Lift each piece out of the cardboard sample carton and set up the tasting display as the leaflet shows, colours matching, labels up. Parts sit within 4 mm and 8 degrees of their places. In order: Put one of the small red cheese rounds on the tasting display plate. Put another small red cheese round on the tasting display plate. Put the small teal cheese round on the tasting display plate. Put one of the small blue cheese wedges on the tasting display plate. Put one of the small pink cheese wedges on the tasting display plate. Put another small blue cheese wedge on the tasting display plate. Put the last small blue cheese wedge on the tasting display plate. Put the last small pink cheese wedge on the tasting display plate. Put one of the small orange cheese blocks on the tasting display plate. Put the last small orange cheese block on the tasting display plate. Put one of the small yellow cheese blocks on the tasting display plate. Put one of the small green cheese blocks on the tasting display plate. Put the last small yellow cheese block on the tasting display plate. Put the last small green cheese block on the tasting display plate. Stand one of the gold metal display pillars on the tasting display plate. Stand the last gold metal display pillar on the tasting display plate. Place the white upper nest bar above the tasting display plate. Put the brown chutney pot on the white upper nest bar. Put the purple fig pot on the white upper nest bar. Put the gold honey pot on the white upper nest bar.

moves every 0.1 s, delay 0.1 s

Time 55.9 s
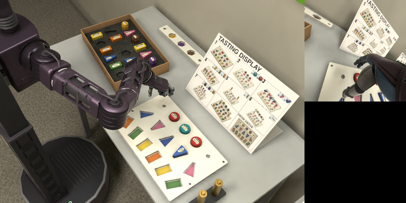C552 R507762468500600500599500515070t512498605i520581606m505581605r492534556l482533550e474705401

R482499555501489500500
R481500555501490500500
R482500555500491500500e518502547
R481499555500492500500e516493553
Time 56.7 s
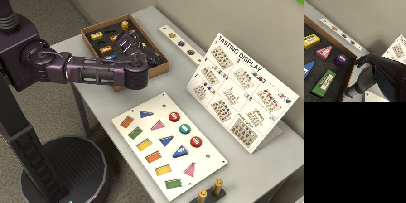C552 R492762514500600499592500540070t512498605i520581606m505581605r492534556l482533550e486700443

R481500554501496500500
R481499554500497500500
R481499555500497499500
R480499555501497499500
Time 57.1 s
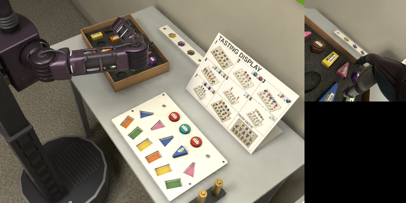C552 R486762533499600499590501544070t512498605i520581606m505581605r492534556l482533550e485702460

R480499554
R481499554501498500500
R481500554
R481501554
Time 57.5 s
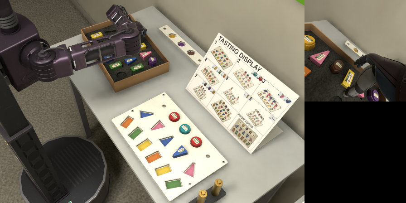C552 R477762559499600499588501548070t512498605i520581606m505581605r492534556l482533550e473705486

R482503550501499499500
R486508539e464483541
R491511526
R498508513
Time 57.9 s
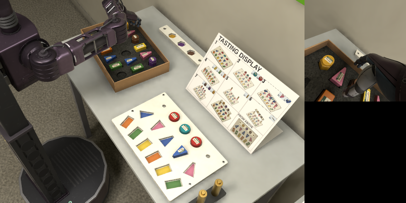C552 R471765576499600499587501549070t512498605i520581606m505581605r492534556l482533550e462705499

R498509504
hold
R500501499
R499500499
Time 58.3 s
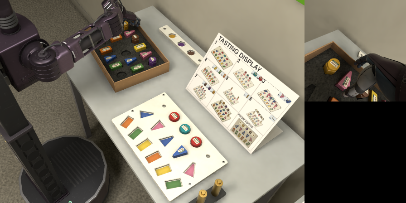C552 R470768580500600500587500548070t512498605i520581606m505581605r492534556l482533550e458705503

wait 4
R499499499
hold
R499499499
hold
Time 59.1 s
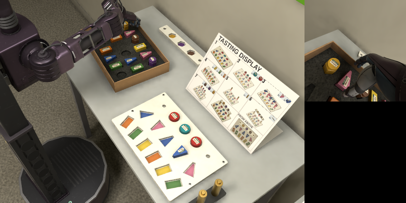C552 R470768579500600500587500549070t512498605i520581606m505581605r492534556l482533550e458705502

hold
R499511499t500502500m500498500
R499521499t500509501i500497500m500495500r500500498l501500499e498520499
R498522499t500503500i500499500m500498500r500500499l501500500e497524501
R499515500t500509500i500495500m500495500r500500498l500500499e497517500
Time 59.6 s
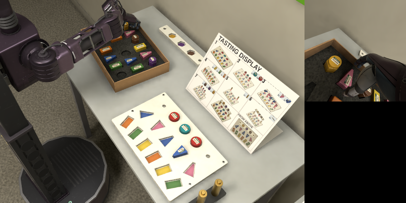C552 R470772579500600500587500549066t512500605i520580606m505579605r492534556l482533550e458708502

R498508500t500497499i500500499m500502500r500500501l500500501
Rm500502500
Ri500502500
hold
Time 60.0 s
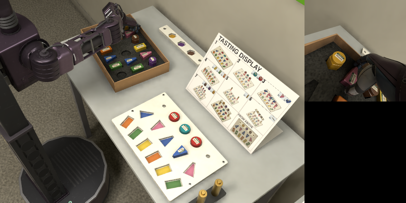C552 R470776579500600500587500548064t512502604i520578605m505578605r492534555l482533550e457713502

hold
Rt500506500i500488500m500488500
R499498499
Rt500506500m500493500
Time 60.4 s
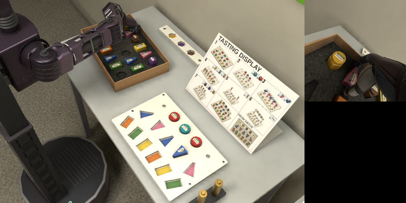C552 R470776579500600500587500549057t512503604i520573606m505573605r492534556l482533550e457713502

Rt500501500i500501500e501504498
Rt500509500i500499500m500498500r500500499l500500499
Rt501516500i499495500m500494499r500500497l500500498
R499497500t501520498i499491499m500491498
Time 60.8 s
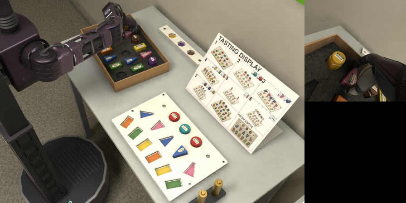C552 R470776579500600500587500549051t512507604i520570605m505570605r492534555l482533549e457714502

R498494500i499490499l501500498
R499484500t501519497i499489499m500490498r500500498l501500498
R500474497t501518497i499489499m501490498r500500498
R505466486500497500500r500500498l500500498
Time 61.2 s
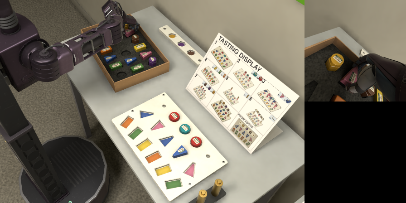C552 R470770579500600500587500549043t513512604i522568605m504566605r492534552l483533547e459710501

R511467472500495500500t501515498m501492499r500500498l500500498e532475472
R518477458500493500500t500510499i497493499m501495499r500500498e539482458
R521489451499493500500t500506500i497495500m502497500r500500498l500500498e538491449
R522496448499492501500t500504500i497496500m502498500r499501498
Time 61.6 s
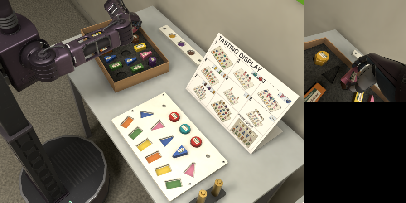C552 R476761567501600501584499555040t513513604i522567605m503565605r492534550l482533545e470704491

R521499448500492501500t500503500i498496500m502499500r499501499l500501499
R521500447500492500500t500502500i498496500m502499500r499501501l500501501
R521500447499492500500t500501500i498497500m502500500r500501502l500500502e519495443
R522499448499492500500t500501500r500500503e514494442
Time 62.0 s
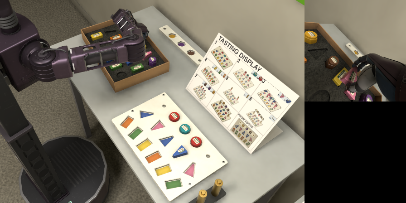C552 R486760543500600501576499565043t513511605i522568606m504565605r491535550l482534545e484702462

R522499448499492500500t500501500l500499502e509497443
R522500448499493500500r500499502l500500502e505497441
R521500448500493501500t499500500i497498500r500500502e501498442
R521499449500492501500r500500502l501500502e496499443
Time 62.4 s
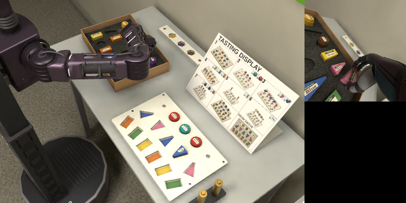C552 R495760524501600500570499572043t513511605i522568606m504565605r492534552l482533547e486701444

R521499449499492500500e492499445
R521500449499492500500e488499447
R521500448500493500500m502501500r500500501e485499450
R522500448500493500500
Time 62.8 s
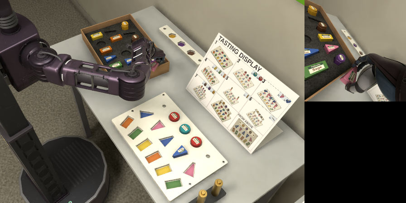C552 R504760502500600500561500579044t513511605i522568606m504565605r492534554l482533549e483701421

R522499449500492500500t500501500m502500500
R522499449500492500500t500504500i497495500m501498500
R521499449499492500500t500506499i497494499r500500498l500500498
R521500449499492500500
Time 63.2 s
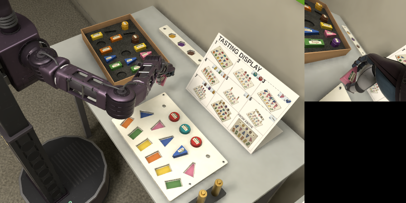C552 R514760478500600500551500586042t513511605i522568606m503565605r492534554l482533548e474701400

R522500450500492500500t500504499i498495499r500500498
R523499449500492499500t500503500i498496500m502499500
R522499449499492499500t500502500
R521500449499492500500m502500500
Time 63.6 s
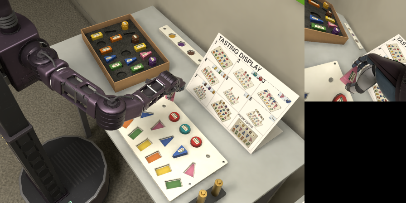C552 R523760460500600501542499591043t513511604i522568606m504565605r492534552l482533547e469701393

R521501450500492500500t500502500i498497500r500500501l500500501
R520506452500492500500
R519512456499493500500t500501500
R514518469499494499500r500500501l500500501
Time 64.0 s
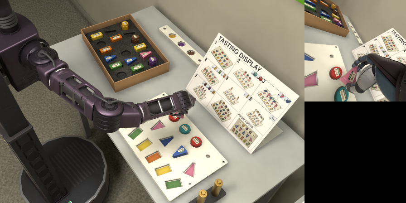C552 R532762439500600501532499595043t513511604i522568606m504565605r492534553l482533548e467702391

R507521484499495499500
R502514494r500500501
R500505499
hold
